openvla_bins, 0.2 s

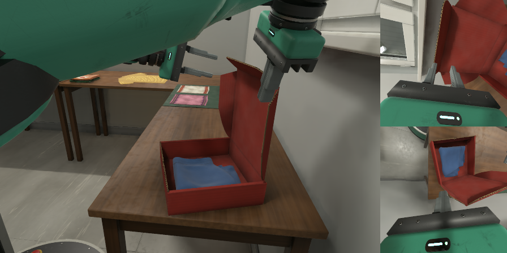R 132 -57 415, -8 74 67, -17 -67 72, 0. L 50 -155 607, 95 18 25, -25 92 31, 34. Base. Camera 404, 2 -92 -39

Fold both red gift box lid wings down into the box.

128 128 128 128 128 128 0 126 121 138 119 123 144 73 128 128 128
